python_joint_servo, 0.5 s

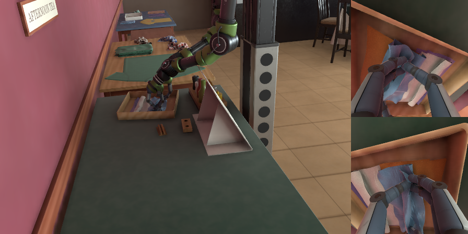R joints -17 -19 86 -47 -33 -114, 378 -185 32, 13 -2 -99, -95 29 -13, 0, tips 0 -6 142, 12 6 144, -12 6 144. L joints -41 0 70 -49 -40 -101, 444 -24 45, 16 -10 -98, 98 9 15, 0, tips 0 -3 143, 12 -14 147, -12 -15 144. Torso joints 840. Base. Camera 467 1622 743, -7 -90 -42, -99 11 -7
right.servo_j([-0.291, -0.338, 1.497, -0.813, -0.569, -1.984])
right.gripper.move(0.000)
right.move_thumb(0.000, -0.006, 0.142)
right.move_index(0.012, 0.006, 0.144)
right.move_middle(-0.012, 0.006, 0.144)
left.servo_j([-0.723, -0.003, 1.225, -0.857, -0.699, -1.759])
left.gripper.move(0.000)
left.move_thumb(0.000, -0.003, 0.143)
left.move_index(0.012, -0.014, 0.147)
left.move_middle(-0.012, -0.015, 0.144)
torso.move(0.840)
base.move(0.000, 0.000, 0.000)

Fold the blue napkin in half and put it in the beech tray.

right.servo_j([-0.288, -0.335, 1.517, -0.663, -0.647, -2.095])
right.move_thumb(0.000, 0.005, 0.137)
right.move_index(0.012, -0.003, 0.140)
right.move_middle(-0.012, -0.003, 0.140)
left.move_thumb(0.000, -0.015, 0.135)
left.move_index(0.012, 0.002, 0.140)
left.move_middle(-0.012, -0.008, 0.142)
